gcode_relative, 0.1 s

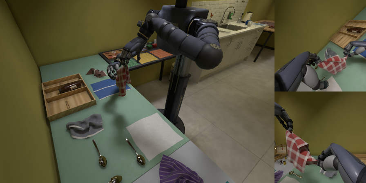R 514 -35 259, 21 85 -48, 90 2 43, 0, tips 13 42 125, 20 51 126, 3 51 126, -12 47 122, -28 49 109. L 475 98 410, 0 0 -100, -99 16 0, 67, tips 15 -6 124, 21 -88 126, 4 -87 126, -13 -88 122, -27 -89 109. Base. Camera 821 684 732, -44 -66 -61, -84 54 2

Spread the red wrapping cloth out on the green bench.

T1 G91 G1 X-1.1 Y-2.8 Z3.0 A-3.2 B-0.2 C1.0 S0.0
T2 G91 G1 X-0.9 Y3.1 Z-2.1 A-0.1 B0.0 C-1.0 S66.5
